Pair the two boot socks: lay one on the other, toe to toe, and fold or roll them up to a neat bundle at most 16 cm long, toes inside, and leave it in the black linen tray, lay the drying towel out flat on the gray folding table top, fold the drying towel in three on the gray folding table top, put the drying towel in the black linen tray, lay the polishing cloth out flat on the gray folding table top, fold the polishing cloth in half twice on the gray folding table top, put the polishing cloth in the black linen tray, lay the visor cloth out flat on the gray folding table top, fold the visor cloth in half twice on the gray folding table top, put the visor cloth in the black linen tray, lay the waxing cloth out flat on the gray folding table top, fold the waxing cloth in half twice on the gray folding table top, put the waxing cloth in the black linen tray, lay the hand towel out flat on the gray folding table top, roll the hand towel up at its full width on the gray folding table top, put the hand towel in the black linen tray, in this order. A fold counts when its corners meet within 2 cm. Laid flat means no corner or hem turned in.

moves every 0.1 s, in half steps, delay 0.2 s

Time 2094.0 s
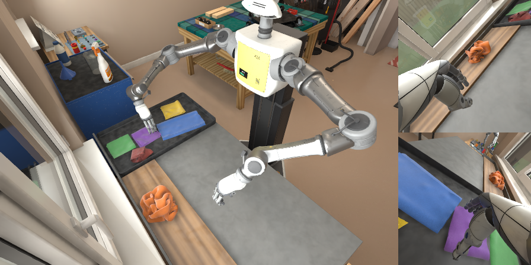C547 R403753515496600506547508412103t509490633i525613634m507612636r489613631e442678597 L511723369499600499596502529030t515472635i524426636m506426635r489426632e620645380

R480482498511514505500
R478484500511514505500
R474484502511514505500
R472484502509512504500
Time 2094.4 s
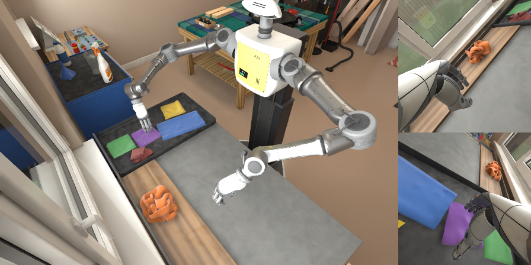C547 R399749515493599515537517409103t509490633i525613634m507612636r489613631e441674596 L511723369499600499596502529030t515472635i524426636m506426635r489426632e620645380

R476486500507510505500
R483490500507508505500
R492492501
hold
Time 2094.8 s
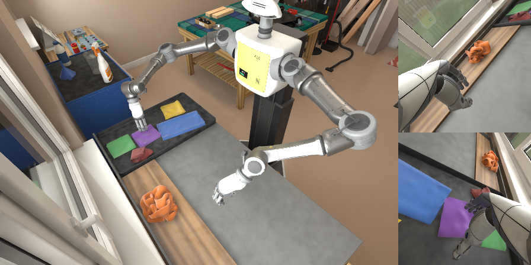C547 R393747515492597522528523407103t509490633i525613634m507612636r489613631e439672593 L511723369499600499596502529030t515472635i524426636m506426635r489426632e620645380

hold
hold
hold
R508490499500506497500t501506501i500493501m500497500r500496500 L484496506497506500500t500501500i500499500m500499500r500499500
R517480497497512493500t501509501i500490501m500493500r500493500 L464496509493514500500
